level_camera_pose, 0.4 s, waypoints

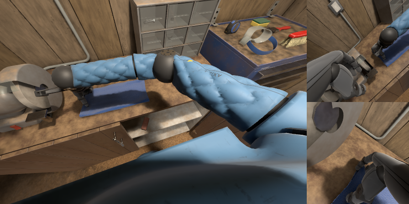R -332 417 289, -10 99 -12, -40 7 91, 45, tips 17 5 124, 27 88 125, 6 44 75, -13 40 67. L -410 150 79, 1 100 -7, 16 -7 -98, 34, tips 16 -22 123, 26 -72 125, 6 -72 124, -15 -73 121. Camera 1285, 0 84 54, 100 0 0
R417604322490599488460507591045t500500500i500500500m500500500r500500500 L398537270501600493516493402034t500500500i500500500m500500500r500500500

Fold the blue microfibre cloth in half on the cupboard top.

R418605321490599488459507591060t499489498i501511499 L397537270i501500500
